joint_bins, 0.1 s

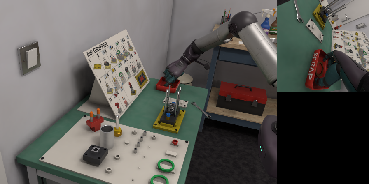R joints 38 56 -16 66 62 73 -156, 569 -342 15, 42 -13 -90, 30 96 0, 43, tips 15 7 124, 15 87 125, 6 44 73, -10 40 62, -21 39 58. Torso joints 634. Base. Camera 344 881 588, 27 -85 -46, -94 -33 6

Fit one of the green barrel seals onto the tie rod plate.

128 128 128 128 128 128 128 116 128 128 128 128 128 128 128 128 128 128 128 128 128 128 128 128 128 128 128
